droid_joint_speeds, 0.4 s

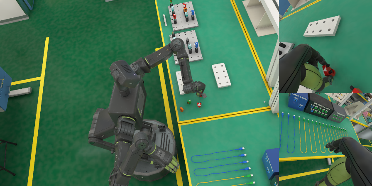R joints 144 81 -87 116 -88 115 -131, 319 -403 331, 0 0 -100, 94 -34 0, 96, tips 15 -12 123, 21 106 124, 4 106 125, -13 107 122, -28 104 102. L joints 105 32 -113 112 71 -99 137, 463 188 42, 0 1 -100, -52 -85 0, 12, tips 15 -28 124, 15 -66 125, 7 -44 66, -9 -40 58, -21 -40 53. Torso joints 280. Camera 519 -871 1750, -24 51 -83, 97 15 -19

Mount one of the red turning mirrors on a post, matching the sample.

[0.00, 0.00, 0.00, 0.00, 0.00, 0.00, 0.00, 0.00, 0.000, 0.000, 0.000, 0.000, 0.000, 0.000, 0.000, 0.000, 0.000, 0.000, 0.000, 0.000, 0.000, 0.000, 0.000, 0.38, 0.86, -0.14, 0.67, -0.28, 0.28, -0.83, 1.00, 0.000, 0.000, 0.000, 0.000, 0.000, 0.000, 0.000, -0.003, -0.004, -0.002, -0.002, -0.002, -0.001, -0.002, -0.002, 0.001]
